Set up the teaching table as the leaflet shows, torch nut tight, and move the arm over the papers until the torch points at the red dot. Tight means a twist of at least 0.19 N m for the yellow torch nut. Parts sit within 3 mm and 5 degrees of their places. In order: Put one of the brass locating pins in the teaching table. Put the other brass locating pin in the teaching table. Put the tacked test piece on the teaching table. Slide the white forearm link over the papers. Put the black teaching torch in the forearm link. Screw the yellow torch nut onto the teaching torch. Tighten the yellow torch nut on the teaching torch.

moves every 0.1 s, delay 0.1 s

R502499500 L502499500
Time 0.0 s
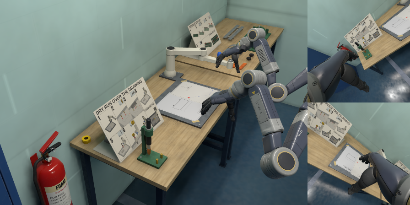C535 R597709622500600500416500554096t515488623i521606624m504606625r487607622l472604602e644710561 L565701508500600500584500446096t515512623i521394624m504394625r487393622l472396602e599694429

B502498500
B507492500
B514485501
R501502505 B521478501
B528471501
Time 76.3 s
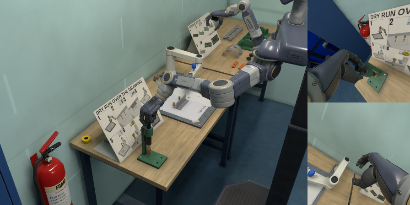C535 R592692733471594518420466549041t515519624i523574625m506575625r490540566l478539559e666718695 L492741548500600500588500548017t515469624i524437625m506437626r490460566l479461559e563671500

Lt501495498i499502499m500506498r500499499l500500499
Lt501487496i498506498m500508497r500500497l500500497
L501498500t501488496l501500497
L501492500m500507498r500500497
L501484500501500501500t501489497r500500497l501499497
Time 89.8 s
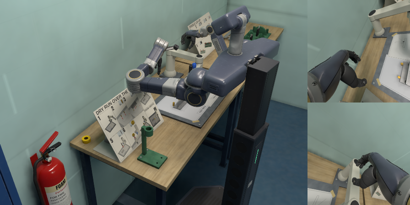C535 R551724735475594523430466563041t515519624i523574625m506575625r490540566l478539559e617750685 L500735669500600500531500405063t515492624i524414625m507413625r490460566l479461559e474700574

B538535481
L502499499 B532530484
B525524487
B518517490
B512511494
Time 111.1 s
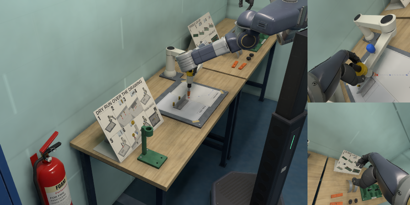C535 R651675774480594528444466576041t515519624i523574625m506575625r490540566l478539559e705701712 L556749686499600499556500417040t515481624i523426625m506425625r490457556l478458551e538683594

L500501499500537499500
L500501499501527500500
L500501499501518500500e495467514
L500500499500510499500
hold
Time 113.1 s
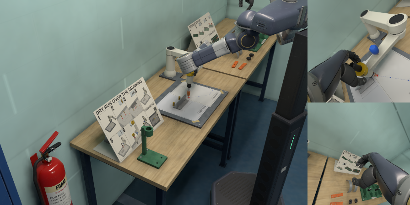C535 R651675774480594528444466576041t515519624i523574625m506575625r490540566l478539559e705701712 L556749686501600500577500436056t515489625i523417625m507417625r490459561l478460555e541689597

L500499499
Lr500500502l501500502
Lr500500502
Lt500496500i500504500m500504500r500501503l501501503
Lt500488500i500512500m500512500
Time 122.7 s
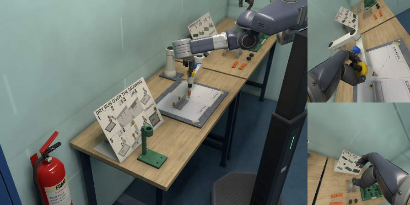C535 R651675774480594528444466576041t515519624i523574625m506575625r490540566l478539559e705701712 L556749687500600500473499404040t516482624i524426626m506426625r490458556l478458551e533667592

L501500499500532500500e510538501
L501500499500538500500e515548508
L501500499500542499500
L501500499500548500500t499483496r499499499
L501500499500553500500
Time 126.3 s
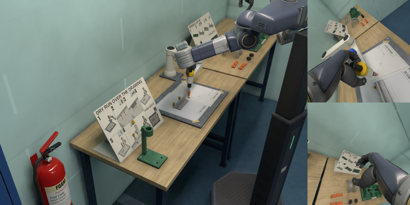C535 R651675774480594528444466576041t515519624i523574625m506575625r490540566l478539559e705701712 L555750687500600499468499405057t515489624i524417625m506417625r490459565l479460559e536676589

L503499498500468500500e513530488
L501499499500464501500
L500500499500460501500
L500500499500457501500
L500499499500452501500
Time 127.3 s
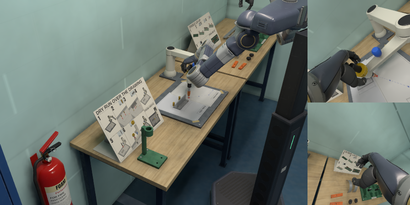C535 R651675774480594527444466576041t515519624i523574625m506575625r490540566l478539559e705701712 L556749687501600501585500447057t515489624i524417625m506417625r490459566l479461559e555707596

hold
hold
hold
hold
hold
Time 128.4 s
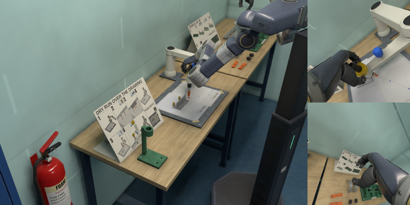C535 R651675774480594528444466576041t515519624i523574625m506575625r490540566l478539559e705701712 L556750687500600500586500450049t515485624i524421625m506421625r490459566l479461559e556707598

Li500505500
Lt500501500i500505500r500500501
Li500499500m500504500
Lt500498500i500501500m500501500
Lt500490499i500503500m500503499r500500498l500500499
Lt501483497i499507499m500506498r500500497l500500497
L501499499500504500500t501482497i499508499m500507498
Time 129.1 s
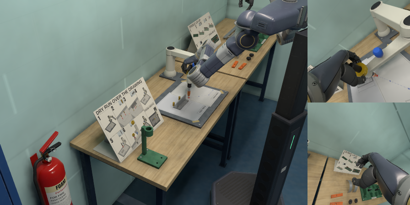C535 R651675774480594528444466576041t515519624i523574625m506575625r490540566l478539559e705701712 L556750687500600500586500450043t515484624i524425625m506426625r490460566l479461559e556707598

L500499499500512500500t501482497i499509499m500509498r500500497
L500499499500523500500r500500497l501499498e489489482
L501500499500533500500l501499498
L501500499500541500500i499509498r500500497l501499498e478473474
L501500499500546499500t501488498i500506499m500506499l500500498
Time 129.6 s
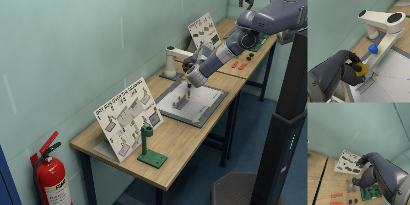C535 R651675774480594528444466576041t515519624i523574625m506575625r490540566l478539559e705701712 L556750687500600499566500425040t515482624i524426625m506427625r490460561l479460555e551703591

L501500498500545499500t501486498i499507499r500499497l500500498e471455488
L501500498501540499500t501484497i499508498m500507498l500500498
L500500498500535499500t501483497m500509498r500499497l500499498
L500500499500532500500i499509498r500499498
L500500499500532500500t500483497l500499499
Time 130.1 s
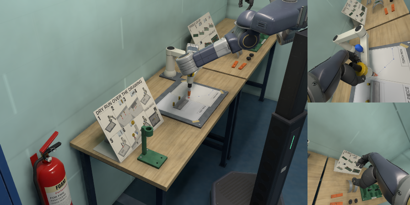C535 R650675774480594528444466576041t515519624i523574625m506575625r490540566l478539559e705701712 L556750687500600500494500400040t516481624i523425625m506426625r490459558l478459552e538681586

L500500499500532500500r500499499
L500500499500534500500
L501500499500539499500
L501500499500544499500
L502500499500548500500t498485497m500507498r500499499e503499544
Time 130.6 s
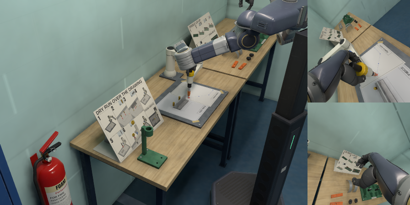C535 R651675774480594528444466576041t515519624i523574625m506575625r490540566l478539559e705701712 L556750687500600500436500423040t516482624i523426625m506427625r490458556l478458551e537681594

L502500499500550500500t498487498i500508499
L502500499500550500500t499488498i500507499m500506498
L501500499500549500500e513490556
L501500499500550501500t500485497i499507499m500507498
L501500499500549501500t500483497i499508499e521487553
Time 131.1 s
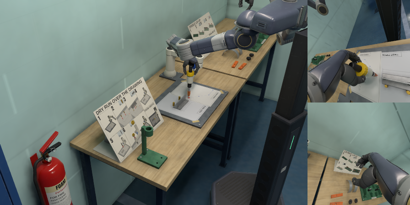C535 R650675774480594528444466576041t515519624i523574625m506575625r490540566l478539559e705701712 L556750687501600500400501503040t515482624i524426625m507427625r490457556l478458551e541679619

L501500500500544500500t500482497m499508498
L501499500500538501500
L501499499500529501500t499483497i499509499
L501500499500519501500
L500500499500510501500
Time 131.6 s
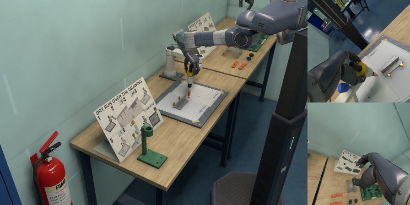C535 R651675774480594528444466576041t515519624i523574625m506575625r490540566l478539559e705701712 L557750687501600500429501570040t516481625i524425626m506427625r490457556l478458551e551674638

hold
Lt499487497i499509498m500507498
Lt499485497i499510498m500508498
Lt499489498i499507499m500506499
L500499499500498500500t500496500i500502500m500502500
L500499499500494500500t500501500i500499500m500499500
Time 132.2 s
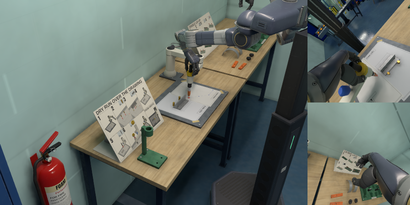C535 R651675774480594528444466576041t515519624i523574625m506575625r490540566l478539559e705701712 L557750687500600500435500576040t515481624i524425626m506426625r490457556l478458551e552674640

L500500499501486500500t500502500i500498500m500498500
L500500499501476500500t500503500i500497500m500497500e490502487
L499500499500464500500t501504500i500496500m500496500r500500501
L499499498500455500500t500507500i500493500m500493500r500501502l500500503
L499499498500450500500t500505500r500502506l500501504e479510454
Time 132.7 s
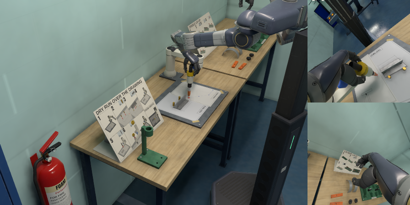C535 R651675774480594527444466576041t515519624i523574625m506575625r490540566l478539559e705701712 L557750688500600500412500548048t515485625i524421626m506422626r490457556l478458551e548675633

L499499498500449500500i499497500m500497500r500501504l501502506
L500500497500448500500i499500500r500502506l500501503e486510446
L500499498501448500500r500501505
L500499498501448500500i500501500l500500502e494506448
L500499498501450500500
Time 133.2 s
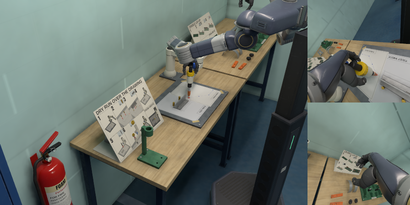C535 R650675774480594528444466576041t515519624i523574625m506575625r490540566l478539559e705701712 L556750687500600499410499456057t515489625i523416626m506417626r490460563l478460556e538681605

L501499498501458500500r500500501e495490469
L501500499501465500500
L500500498500468500500l501501501e494480491
L502500498500469500500e498492493
L502500498500470500500e506515490
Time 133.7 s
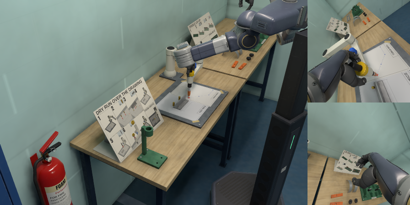C535 R650675774480594528444466576041t515519624i523574625m506575625r490540566l478539559e705701712 L555750687500600500466499406057t515490625i524417626m506417626r490460566l478460559e535675590

L502499498500470499500
L501499499500466500500
L501500499500460501500
L500499499500455501500
L499499499500451501500
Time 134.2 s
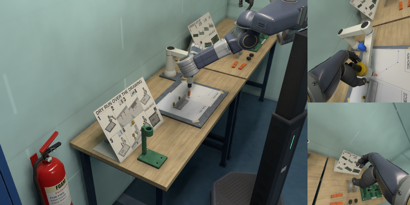C535 R650675774480594528444466576041t515519624i523574625m506575625r490540566l478539559e705701712 L556750687501600500527499404057t515490625i524417626m506417626r490460566l479461559e542689586

L500500499500451501500e525535531
L502500499500458501500
L502500498499468501500
L501501497499482500500
L500501498499494500500
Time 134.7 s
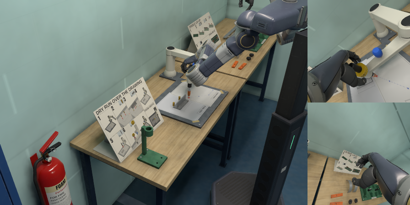C535 R651675774480594527444466576041t515519624i523574625m506575625r490540566l478539559e705701712 L556750687500600501588500452057t515490625i524417626m506417626r490460566l479461559e554706598

hold
hold
Lt500495500i500504500m500505500
Lt500488500i500511500m500512500
Li500511500
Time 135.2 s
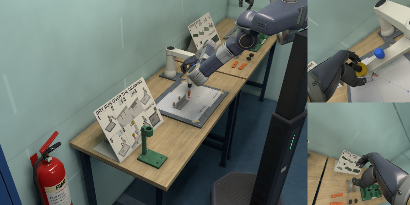C535 R651675774480594528444466576041t515519624i523574625m506575625r490540566l478539559e705701712 L556750687500600500590500457056t515489625i524418626m506418626r490460566l479461559e555707600

Lt500497499i500502499m500502499
Lt501492498i500501499m500502498r500500498l500500499
Lt501485497i499505499m500505498r500500497l500500497
L500499498500502500500t501483497i499507499m500507498
L500499499500510500500t501483497i499508499m500509498r500500497e494494493
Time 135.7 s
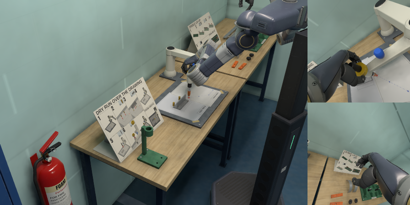C535 R651675774480594528444466576041t515519624i523574625m506575625r490540566l478539559e705701712 L556750687500600500590500456041t515482624i524424625m506425625r490460564l479461558e555707600

L500499499500519500500i499509499m500509498r500500497l501499498
L500499499501530500500l501499498e485485476
L501499499501539500500t501483497r500500497l501499498
L501499499500546500500l500500498e476467474
L501500499500548499500r500499497l500500498
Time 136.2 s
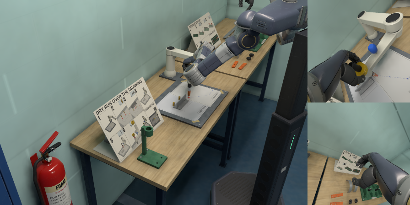C535 R651675774480594528444466576041t515519624i523574625m506575625r490540566l478539559e705701712 L556750687500600500563500423040t515481624i523425626m506426625r491460560l479460554e549700590

L501500498500543499500
L501500498500537500500l500499498
L501500499500534500500i500509498r499499499
L500500499500532499500
L499500499500531499500
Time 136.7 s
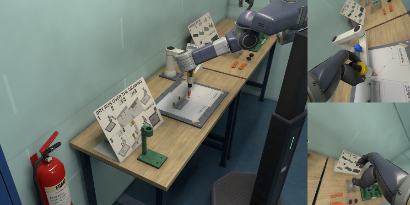C535 R651675774480594528444466576041t515519624i523574625m506575625r490540566l478539559e705701712 L557750687500600500492500400040t515481624i523425626m506426625r490459557l479459552e537678587

L500500499500531500500t500483497r500499499l500499499
L501499499500536500500e507521514
L501499499500541499500
L501500499500545499500
L502500499500549500500
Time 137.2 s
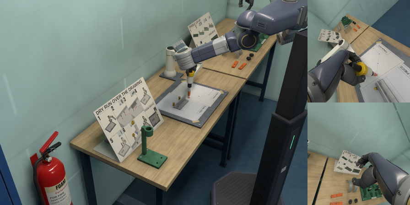C535 R651675774480594528444466576041t515519624i523574625m506575625r490540566l478539559e705701712 L556750687500600500433500425040t515481624i524425625m506426625r490458556l478458551e537681594

L502499499500550500500
L502499500500550500500e509489557
L502500499500550500500
L501500499500551500500e519484557
L501499499500548500500
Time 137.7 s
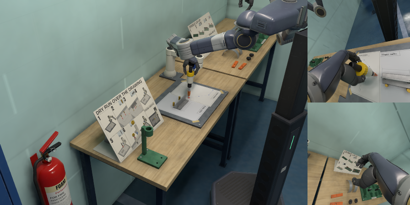C535 R650675774480594528444466576041t515519624i523574625m506575625r490540566l478539559e705701712 L556750687500600500400500508040t515481624i524425625m506426625r490458556l478458551e542679621

L501499500500542501500
L501499499500534501500e518492531
L501499499500525501500
L500499499500514501500t498483497r500499500
L500499499500506500500
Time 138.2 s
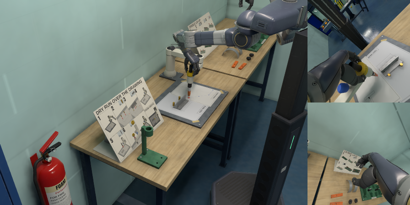C535 R651675774480594528444466576041t515519624i523574625m506575625r490540566l478539559e705701712 L557750687500600500431500573040t516481624i524425625m506426625r490458556l478458551e551673640

hold
L500499499500500501500
hold
Lt500485497
L500499499500499500500t500493499i499504500m500504499
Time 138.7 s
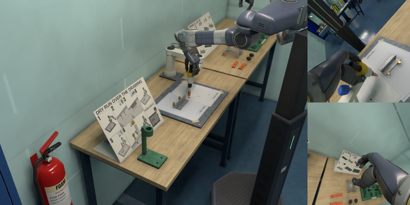C535 R651675774480594528444466576041t515519624i523574625m506575625r490540566l478539559e705701712 L557750687500600500433500574040t515480625i524425625m506426625r490457556l478458551e552673640

L500499499500497500500t500501500i500499500m500499500
L500499499500490500500t500502500i500498500m500499500
L500500499500482501500t500503500i500497500m500498500
L499500498500471501500t500504500i500497500m500497500
L499500497501461500500t500508500i500494500m500493500r500501502l500501502e481505469
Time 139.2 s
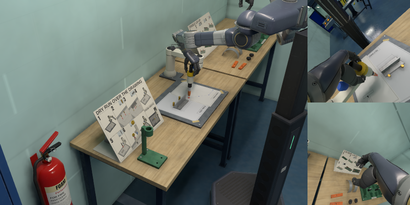C535 R651675774480594527444466576041t515519624i523574625m506575625r490540566l478539559e705701712 L557750688500600499420500560045t515483625i524421626m506423626r490457556l478458551e550674638

L499500497501455500500t500506500i500496500r500503504l500501503
L499499497500453500500r500502506l501502506
L500499497500452500500i499500500r500500504l500501503e484509451
L500499497501451500500r500500503
L500499497501451500500r500500502l500500502e492507448
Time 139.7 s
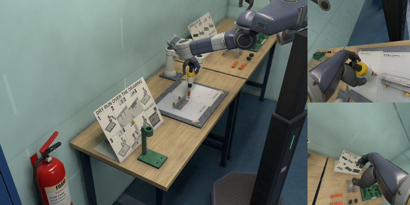C535 R650675774480594528444466576041t515519624i523574625m506575625r490540566l478539559e705701712 L556750687499600499402499478057t515489625i524417626m506417625r490459562l478460556e540678615

L500500498501451500500
L501500498501456500500r500500502e497499462
L502499498501464499500r500500502l500500502
L501499498501477499500
Lr500500502
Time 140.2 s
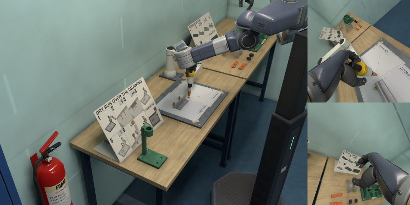C535 R651675774480594528444466576041t515519624i523574625m506575625r490540566l478539559e705701712 L556750686500600500447500415057t515489625i523417626m506417625r490459565l478460558e537679592

L501500499500498500500l501501501
hold
L501499499
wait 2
Lt500495500i500505500m500505500
Lt500488500i500512500m500512500
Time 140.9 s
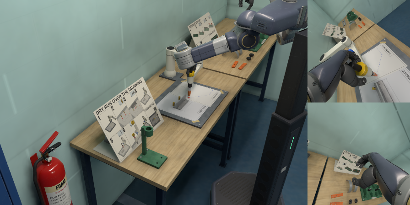C535 R651675774480594528444466576041t515519624i523574625m506575625r490540566l478539559e705701712 L556750687501600500450500413057t515489625i523417626m506417625r490459566l479461560e536679590

hold
Lt500497499i500501499m500502499r500500499
Lt501494498i500502499m500502498r500500497l500500498
Lt501486497i499505499m500504498l500500497
L500499498500502500500t501485497i499507499m500506498r500500497l501500497
